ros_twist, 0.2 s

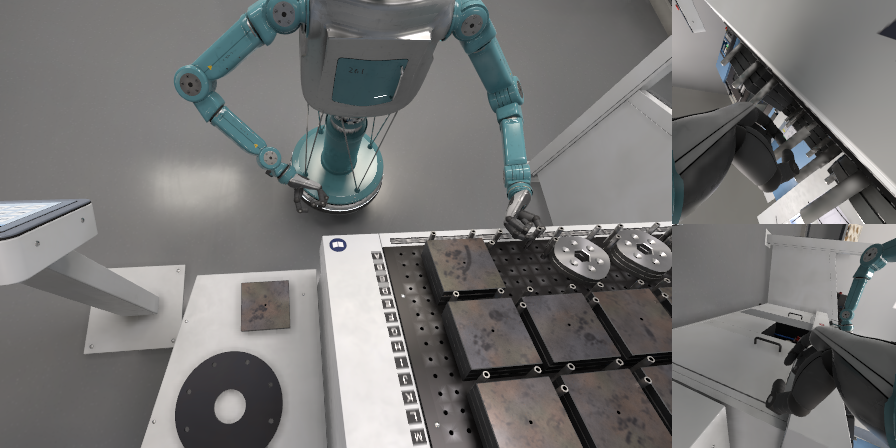R 458 -167 115, 80 17 -57, -21 98 0, 15, tips 17 26 106, 17 68 107, 6 44 74. L 659 390 365, 89 34 30, -33 94 -10, 2, tips 19 -34 106, 19 -57 107, 6 -45 63. Base. Camera 930 -245 1217, -36 12 -92, 8 99 10

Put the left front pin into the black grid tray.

right_twist: {linear: {x: 0.000, y: 0.000, z: 0.000}, angular: {x: 0.00, y: 0.00, z: 0.00}}
right_gripper: {position: 0.015}
right_thumb: {thumb_x: 0.000, thumb_y: 0.000, thumb_z: 0.000}
right_index: {index_x: 0.000, index_y: 0.000, index_z: 0.000}
right_middle: {middle_x: 0.000, middle_y: 0.000, middle_z: 0.000}
left_twist: {linear: {x: -0.004, y: 0.006, z: -0.007}, angular: {x: -0.09, y: -0.13, z: -0.06}}
left_gripper: {position: 0.001}
left_thumb: {thumb_x: 0.000, thumb_y: 0.000, thumb_z: 0.000}
left_index: {index_x: 0.000, index_y: 0.000, index_z: 0.000}
left_middle: {middle_x: 0.000, middle_y: 0.000, middle_z: 0.000}
cmd_vel: {linear: {x: 0.000, y: 0.000}, angular: {z: 0.00}}
